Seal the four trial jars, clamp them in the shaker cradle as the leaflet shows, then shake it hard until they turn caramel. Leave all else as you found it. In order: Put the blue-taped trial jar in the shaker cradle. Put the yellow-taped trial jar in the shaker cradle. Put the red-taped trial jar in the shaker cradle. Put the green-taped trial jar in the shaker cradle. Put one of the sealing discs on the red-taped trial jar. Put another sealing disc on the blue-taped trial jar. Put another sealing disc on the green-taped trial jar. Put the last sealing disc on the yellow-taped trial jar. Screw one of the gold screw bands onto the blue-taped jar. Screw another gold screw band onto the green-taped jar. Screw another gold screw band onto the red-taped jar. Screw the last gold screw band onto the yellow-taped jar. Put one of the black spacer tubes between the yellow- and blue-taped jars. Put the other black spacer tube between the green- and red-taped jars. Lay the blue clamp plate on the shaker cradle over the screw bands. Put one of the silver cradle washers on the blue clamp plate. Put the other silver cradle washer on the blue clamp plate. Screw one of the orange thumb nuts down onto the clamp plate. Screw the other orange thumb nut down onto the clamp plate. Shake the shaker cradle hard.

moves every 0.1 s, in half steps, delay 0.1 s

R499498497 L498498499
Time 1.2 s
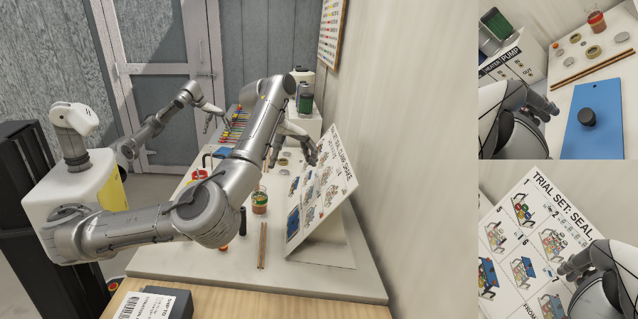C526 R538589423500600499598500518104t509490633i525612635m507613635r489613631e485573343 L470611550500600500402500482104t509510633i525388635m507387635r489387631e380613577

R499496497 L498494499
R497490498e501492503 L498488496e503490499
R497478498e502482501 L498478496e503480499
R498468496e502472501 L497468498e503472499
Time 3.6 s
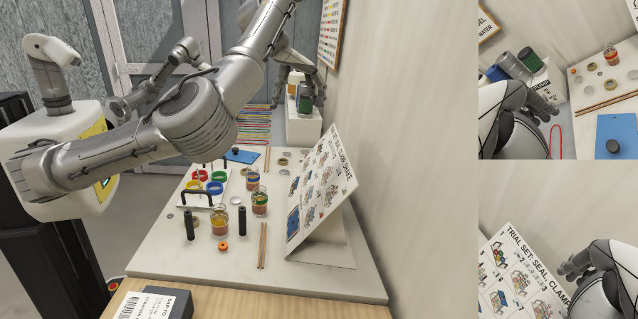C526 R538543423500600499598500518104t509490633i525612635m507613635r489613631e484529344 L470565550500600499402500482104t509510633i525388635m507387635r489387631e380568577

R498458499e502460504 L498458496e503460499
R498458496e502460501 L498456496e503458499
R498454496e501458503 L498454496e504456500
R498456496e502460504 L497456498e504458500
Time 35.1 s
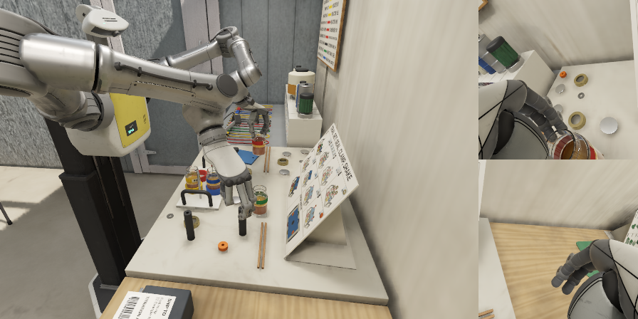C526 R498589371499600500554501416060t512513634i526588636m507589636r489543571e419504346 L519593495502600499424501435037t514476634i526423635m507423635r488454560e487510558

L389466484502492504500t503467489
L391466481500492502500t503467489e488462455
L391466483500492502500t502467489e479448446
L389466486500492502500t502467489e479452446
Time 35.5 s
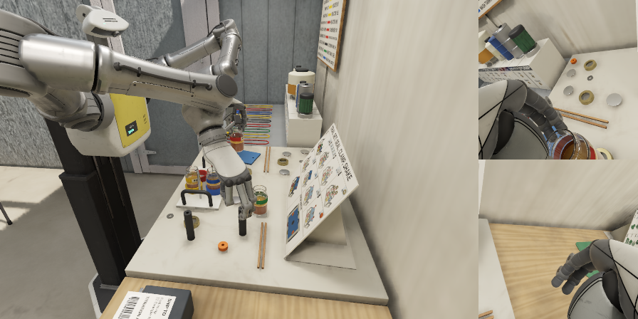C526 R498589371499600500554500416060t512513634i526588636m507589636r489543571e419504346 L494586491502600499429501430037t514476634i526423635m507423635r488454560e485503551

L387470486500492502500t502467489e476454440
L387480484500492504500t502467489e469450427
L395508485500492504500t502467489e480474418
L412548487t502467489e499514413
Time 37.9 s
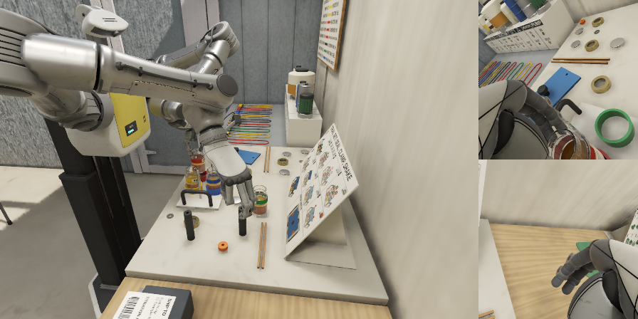C526 R498589372500600500554500416060t512513634i526588636m507589636r489543571e419504346 L456607485501600500436501423037t514476634i526423635m507423635r488453560e484508513

L496520502500468500500t502467489
L498516502500462500500t502467489
L497516504500462500500t502467489
L497522504498466500500t502467489e509526505
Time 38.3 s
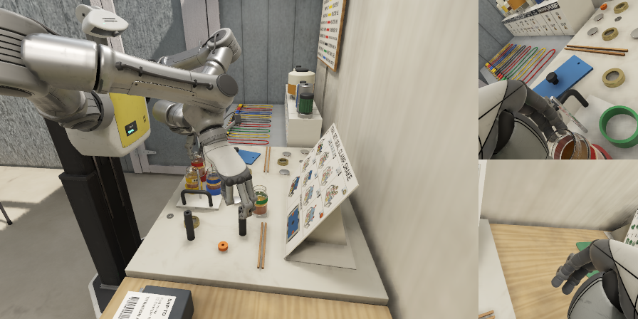C526 R499589372500600500554500416060t512513634i526588636m507589636r489543571e419504346 L456612485501600500453501412037t514476634i526423635m507423635r488453560e486514513

L498528502498470500500t502467489e508528503
L500520502500482500500t502467489
Lt502467489
Lt502467489
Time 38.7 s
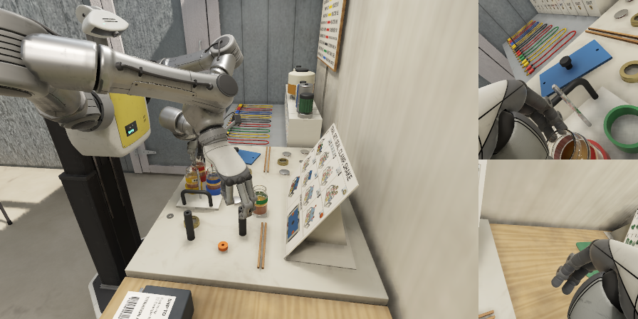C526 R499589372500600500554500416060t512513634i526588636m507589636r489543571e419504346 L456617485501600500472501404037t514476634i526423635m507423635r488453560e487519513

Lt502467489
Lt502467489
Lt502467489
Rt500497500i500503500m500503500 Lt500483496i499509498m500508498
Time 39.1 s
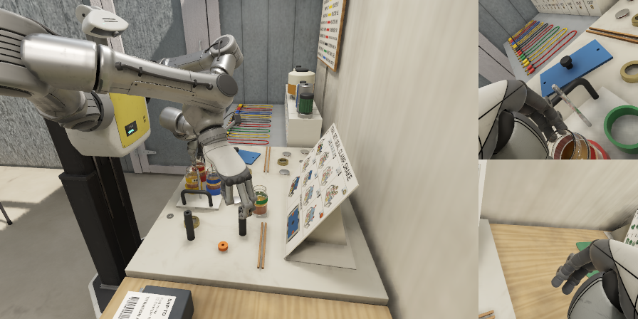C526 R499589372500600500554500416060t512513634i526588636m507589636r489543571e419504346 L456617485501600500472501404037t514476634i526423635m507423635r488453560e487519513

L498498502t500499500i500501500m500501500
R497498504 Lt500501500i500499500m500499500
hold
R496498502 L498484502t500500499i500499500m500499500
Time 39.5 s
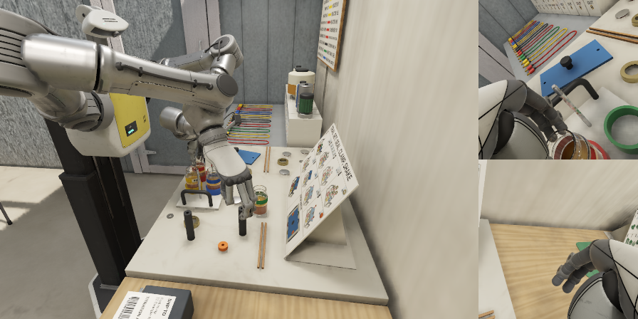C526 R498589372500600500554500416065t512510634i526591636m507592636r489543571e419504346 L456617485501600500472501404040t514478634i526422635m507422635r488453560e487519513

R496498502 L498460502i500499500m500499500
L507436509t499504500i500495500m500495500r500500501
L523422519t499508500i500492500m500492500r500502505
R502502516 L546434532t499509500i500491500m500491500r501503507
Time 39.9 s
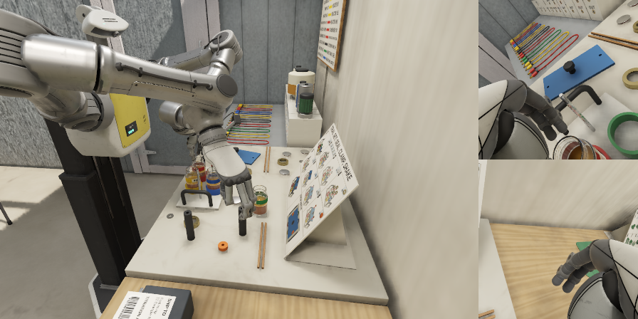C526 R498589372500600500554500416065t512510634i526591636m507592636r489543571e419504346 L456611485501600500472500404042t514479633i526421635m507421635r488453560e486513516

R509512539 L572464543t499505500i500495500r501503507
R518522562e561494533 L589496551r500501506
R524528582500498500500e578494547 L594516555r500500504
R526530592 L590526555r500500503
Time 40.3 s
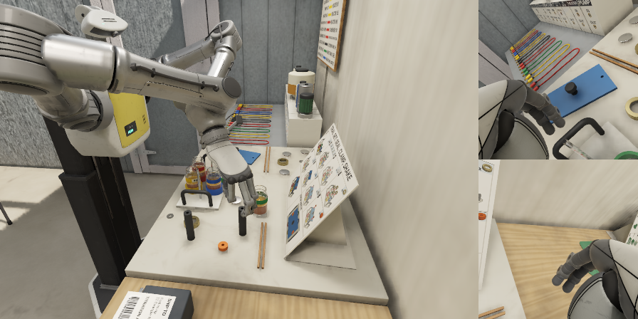C526 R499591377500600500554500416065t512510634i526591636m507592636r489543571e426503350 L467601492500600500472500404060t512487634i526412635m507411635r489457567e487507534

R522534594 L587530554e506516562
R522536594 L583534554r500500501e505520556
R526536597 L583536554e505524554
R529534601 L585536554e504526550
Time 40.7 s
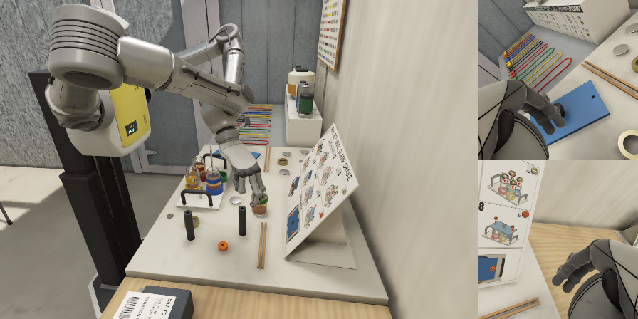C526 R506599398499600500554500416065t512510634i526591636m507592636r489543571e444504362 L488607504500600500472500404060t512487634i526412635m507411635r489457571e488510548

R527534601 L587536554e502522546
R524534598 L587534554
R522534596 L587534552500502498500
R520528582 L587534552
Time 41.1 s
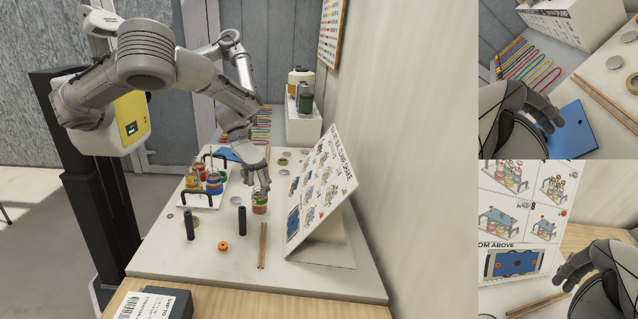C526 R511606416499600500554500416065t512510634i526591636m507592636r489543571e460509378 L504614514500600500472500404060t512487634i526412635m507411635r489457571e489515558

R516522566 L587534550
R509514541 L585534550
R502506518 L585532552
L585534552
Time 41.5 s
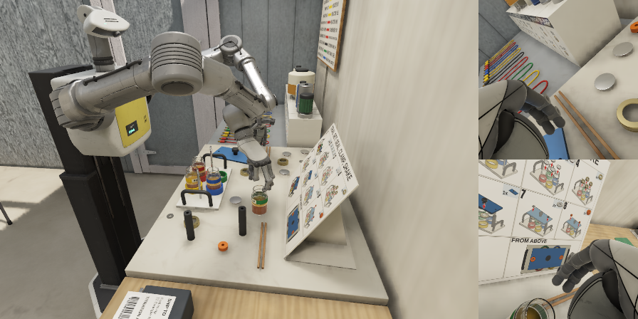C526 R516612433499600499554500416065t512510634i526591636m507592636r489543571e468514390 L525622526499600500471500404060t512487634i526412635m507411635r489457571e489521564

L587536550
L587536550
L587532550500502496500
L576526545
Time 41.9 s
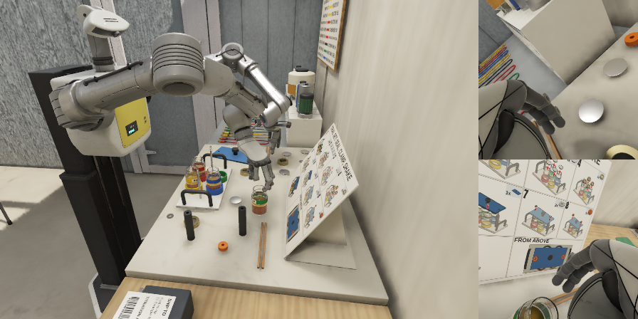C526 R516612433500600500554500416065t512510634i526591636m507592636r489543571e468514390 L543630537499600500471500404060t512487634i526412635m507411635r489457571e491529566

L561518537
L539510523
hold
L502500500
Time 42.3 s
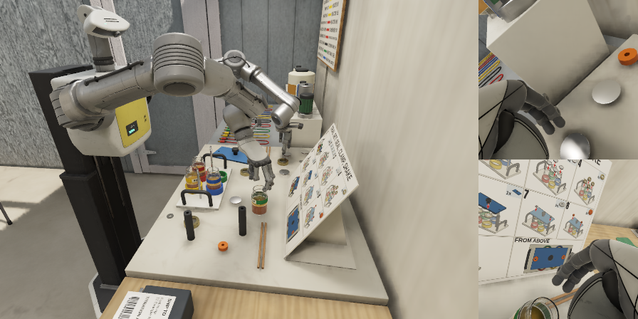C526 R516612433500600500554500416065t512510634i526591636m507592636r489543571e468514390 L557634545500600500471500404060t512487634i526412635m507411635r489457571e492536566

hold
hold
hold
L498498498
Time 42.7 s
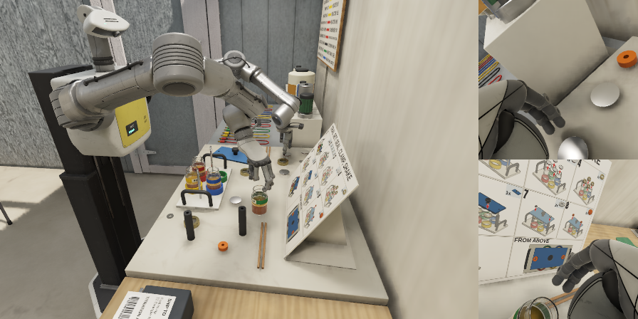C526 R516612433500600500554500416065t512510634i526591636m507592636r489543571e468514390 L557634545501600500471500404060t512487634i526412635m507411635r489457571e492536566

R498498496 L498498496
hold
hold
hold
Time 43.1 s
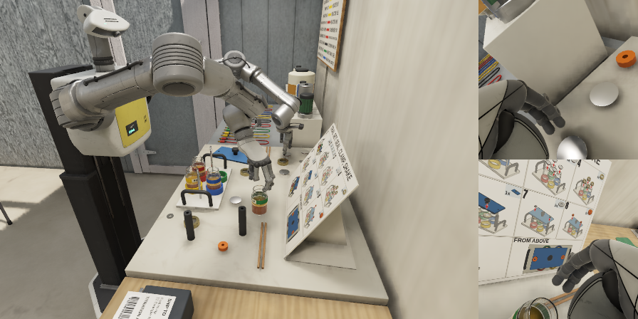C526 R516612433500600500554500416065t512510634i526591636m507592636r489543571e468514390 L557634544501600500470500404060t512487634i526412635m507411635r489457571e492536565

R498512500t500503500i500499500m500498500
R500526500t501506501i500495500m500495500
R500534500
R500530500t501505500i500495500m500495500
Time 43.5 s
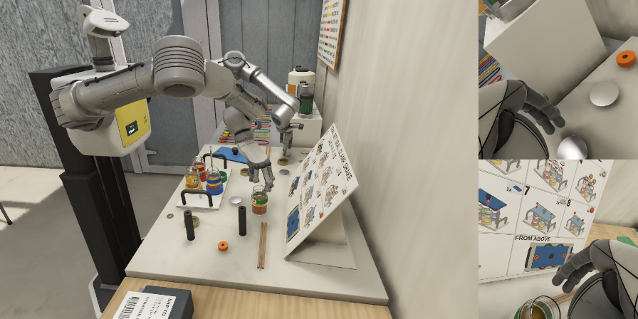C526 R516615433500600500554500416061t512512634i526590636m507590636r489543571e469516391 L557634544501600500470500404060t512487634i526412635m507411635r489457571e492536565

R498520500t501504500i500495500m500495500
R496514499i500495500m500495500
Rt501504500i500495500m500495500
Rt501504500i500494500m500495500
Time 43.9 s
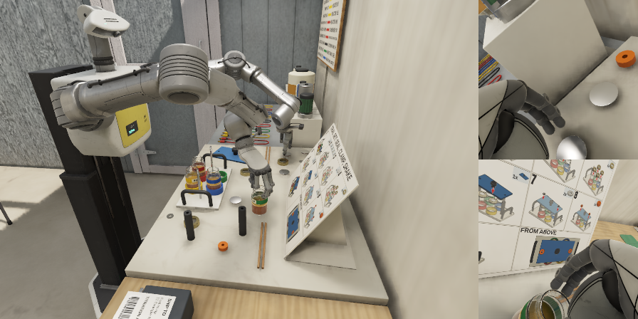C526 R516620433500600500554500416049t513518634i526583636m507583636r489543571e471519391 L557635544501600500470500404060t512487634i526412635m507411635r489457571e492536565

Rt501504500i500494500m500495500
Rt501504500i500494500m500495500
Rt500499500i500499500m500495500
Rt500502499i500498499m500499499
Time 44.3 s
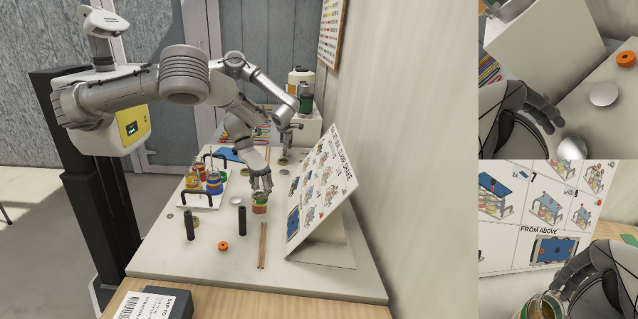C526 R516620433500600500554500416041t514521634i526578636m507578636r489543571e471519391 L557634544501600500470500404060t512487634i526412635m507411635r489457571e492536565

Rt501515497i499492498m500494498r500500498
R498494500t503528493i498486497m500490496r500500497
R497474504t502528493i498486497m500488496r500500497
R492452513t502528493i498485497m500488496r500500497
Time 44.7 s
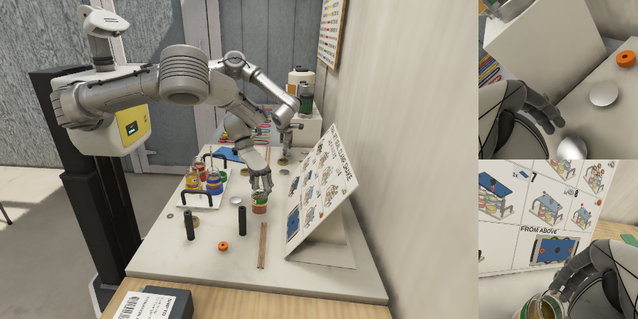C526 R516620433500600500554500416038t514523634i526577635m507576635r489543570e471519391 L557635544501600500470500404060t512487634i526412635m507411635r489457571e492536565

R476436531500498500500t502528492i498484496m499487495r500500497e492458515
R460428551t503530491i498483495m499486495r500500497
R448430565500496500500t503533489i498481494m499485494r500501497 L498496500
R444436569t503533490i498481495r500501497
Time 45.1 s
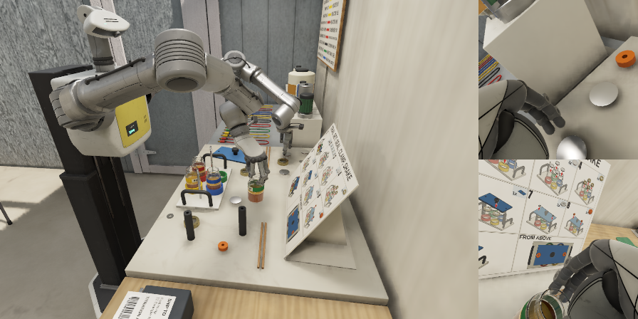C526 R512609439500600500555500417037t514523634i526577636m506576635r489543566e469511394 L557634544501600500470500404060t512487634i526412635m507411635r489457571e492536565

R440442570500496502500t503533489r500501497
R439444572500496502500t503533489i497482495m500485495r500501497
R437446574500494502500t503533489
R437450576t503533489r500501498
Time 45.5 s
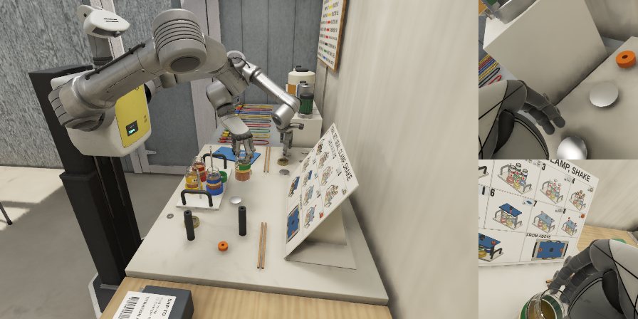C526 R500596453500600500557500418036t514524634i526577636m506576635r489545562e468503403 L557634544501600500470500404060t512487634i526412635m507411635r489457571e492536565

R433458577500496500500t503533490r500502499
R431472577500496500500t503533490
R435500577500494502500t503533489e508496578
R440528570500494502500t503533489
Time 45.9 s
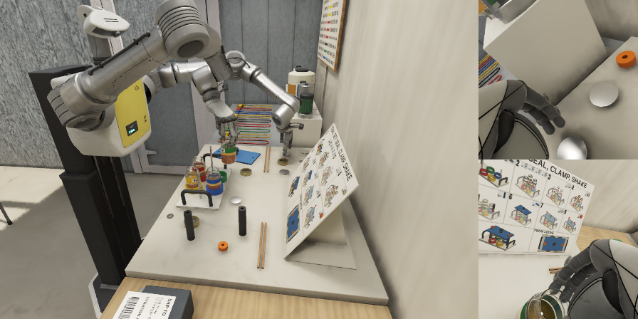C526 R487588469500600500560500420037t514524634i526577635m506576635r489547560e468497416 L557634544501600500470500404060t512487634i526412635m507411635r489457571e492536565

R454560554t502533489
R470580534t502533489
R484578516t502533489
R491558505t502533489
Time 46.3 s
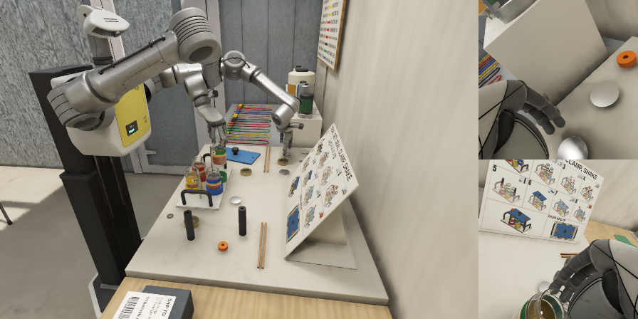C526 R478599481500600499562500422037t514524634i526577636m506576635r489547560e471503432 L557634545501600500470500404060t512487634i526412635m507411635r489457571e492536565

R494530499t502533489
Rt502533490
Rt502533490
Rt502533489
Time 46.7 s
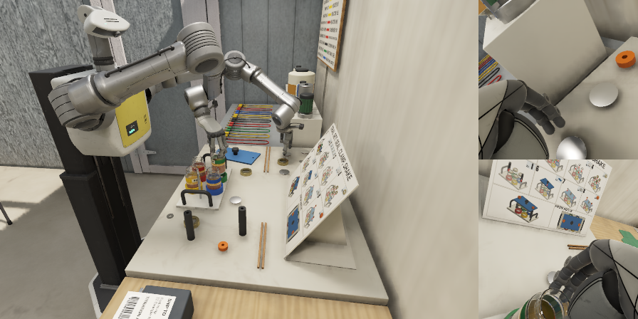C526 R477607482499600500562500422037t514524634i526577636m506576635r489547560e474509435 L557634544501600500470500404060t512487634i526412635m507411635r489457571e492536565

Rt502533489
Rt502533489
Rt502533490
R498502498500496500500t502533490
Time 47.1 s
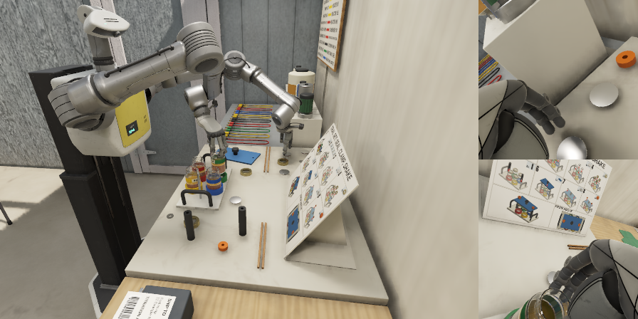C526 R477607482499600500562500422037t514524634i526577636m506576635r489547560e474509435 L557634545501600500470500404060t512487634i526412635m507411635r489457571e492536565

R498512500500494500500t502533489
R496518500500484500500t502533489
R496518500500472500500t502533489
R496516500502464500500t502533489
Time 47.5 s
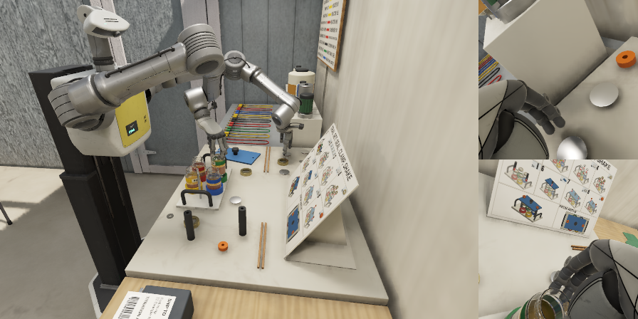C526 R477610482499600500567500425037t514524634i526577636m506576635r489547560e474510435 L557634544501600500470500404060t512487634i526412635m507411635r489457571e492536565

R496514500502462500500t502533489
R496518499500464500500t502533489
R498526498500468498500t501533489
R498524498502478498500t501533489
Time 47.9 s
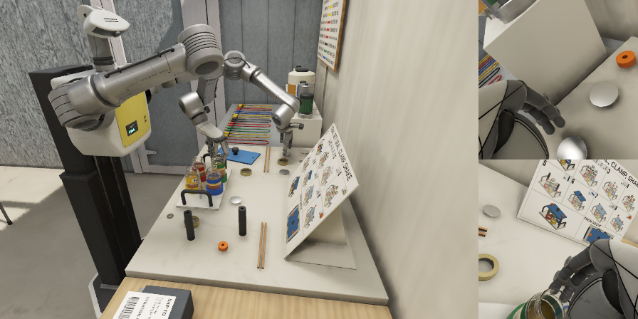C526 R476614483499600500584501445037t514524634i526577636m506576635r489547560e474511434 L557634544501600500470500404060t512487634i526412635m507411635r489457571e492536565

R496512499500490500500t501533489
Rt501533489
Rt501533489
R498498498502500500500t501533490 Lt500499500
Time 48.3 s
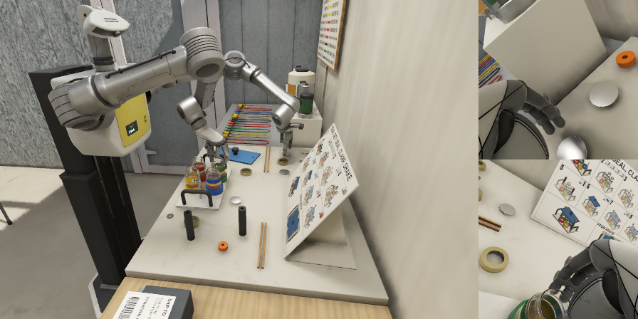C526 R476617483499600499589500454037t514524634i526577635m506576635r489547560e475512434 L557634544501600500470500404060t512487634i526412635m507411635r489457571e492536565

Rt501533490 L498500498t501496500i500504500m500504500
Rt501533489 L498504498t501493500i500507500m500507500
Rt501533489 L500508496t501495500i500505500m500510500
Rt501533489 L500510498t501496500i500505500m500505500
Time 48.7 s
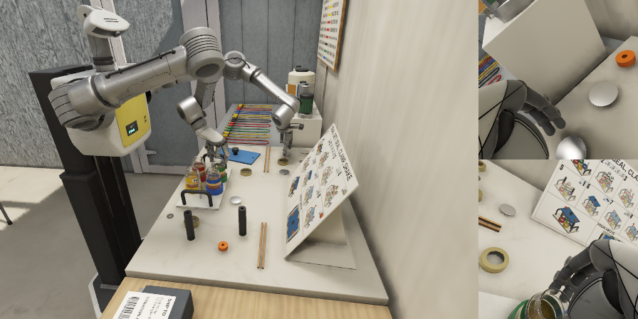C526 R476617483500600500589500454037t514524634i526577635m506576635r489547560e475512433 L557635544501600500470500404053t513484634i526415635m507414635r489457571e492537565

Rt501533489 L500508498t501497500i500505500m500504500
Rt501533489 L498508498
Rt501533489 Lt501497500
Rt501533489 Lt500497500i499502500m500502500
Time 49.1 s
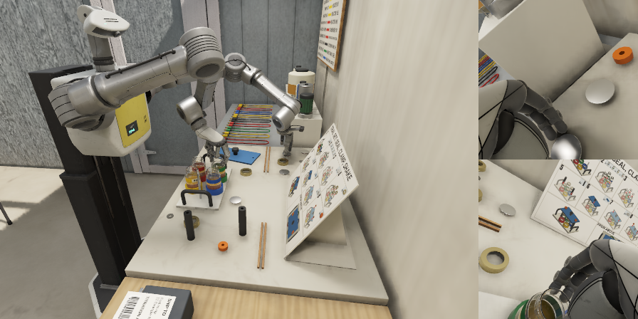C526 R476617483500600500589500454037t514524634i526577635m506576635r489547560e475512433 L558637544501600500470500404042t514479634i526422635m507421635r489457571e492539564

Rt501533489 Lt500493499i499504499m500504499r500500498
Rt501533489 Lt500492499m500504499r500500497
Rt500533489 Lt500501500i500498500m500499500r500500501
Rt500533489 Lr500500502
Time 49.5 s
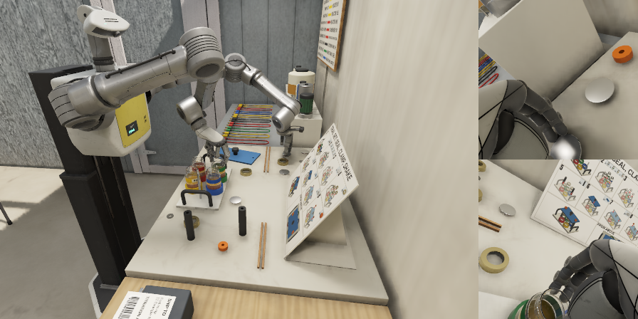C526 R476617483500600500589500454037t514524634i526577635m506576635r489547560e475512433 L558638544501600500470500404032t515473633i525425635m507425635r489457570e492539564

Rt500533489 Lr500500502
R498500500t500523494i499487497m500489497 Lt500500501i500501500m500502500
R498498500t500507499i500496499m500497499 L498500500t501496500i500504500m500505500
Rt500499500i500501500m500501500 Lt501496500
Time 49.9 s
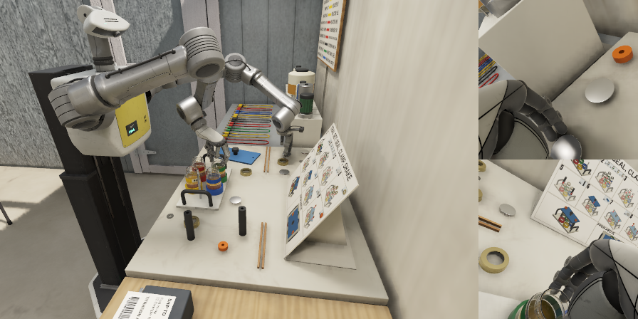C526 R476617483500600500589500454037t514524634i526577635m506576635r489547560e475512433 L558638544501600500470500404039t514477634i525422635m507422635r489457571e492539564

Lt501495500i500504500m500505500
R498494496i499501500m500501500 Li500504500m500499500
R501476490t500500499 L498500498i500504500
R505460475500504500500t500497500i500503500m500503500 Lt501495500i500504500
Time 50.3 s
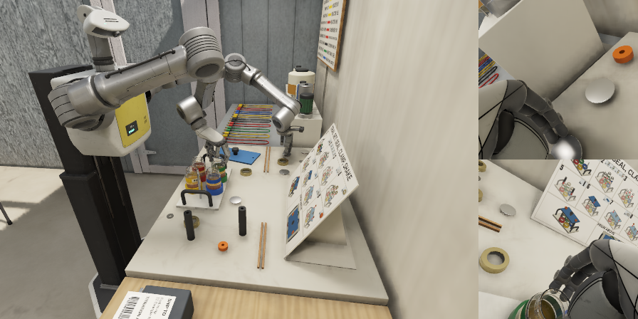C526 R476617483500600500589500454041t514521634i526579636m506578635r489547560e475512433 L558638544501600500470500404031t515473634i525427635m507426636r489457571e492539564

R511456444500508500500t499494500i500506500m500507500r500498503 Lt500499500i500501500m500501500
R517464413500512500500t499492500i500509500m500510500r500499505e483464413 L498500500t501492498i500504499m499505499r500500499
R521472395500514500500i500507500r500499506 L498498500t501490498i499505499m499507499r500500497
R521474391500514500500r500499506 L496494500t501489498
